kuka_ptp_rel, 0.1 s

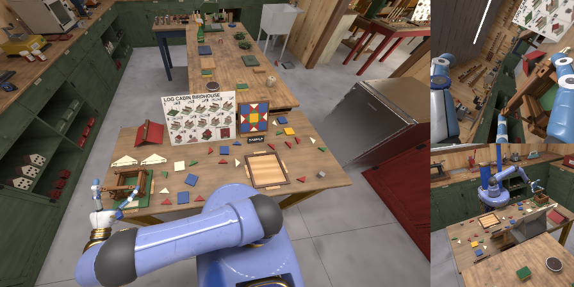R joints -98 69 -4 75 -85 97 -35, 260 533 187, 99 -4 12, 12 1 -99, 142, tips 0 -91 141, 81 46 140, -80 46 141. Torso joints 595. Base. Head -8 55. Camera 11 142 769, 57 -8 -82, -14 -99 0

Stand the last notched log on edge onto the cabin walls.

PTP_REL {A1 -0.01, A2 0.13, A3 0.01, A4 -0.18, A5 0.01, A6 0.03, A7 -0.04}
SET_index({index_x -1.3, index_y 0.1, index_z -0.1})
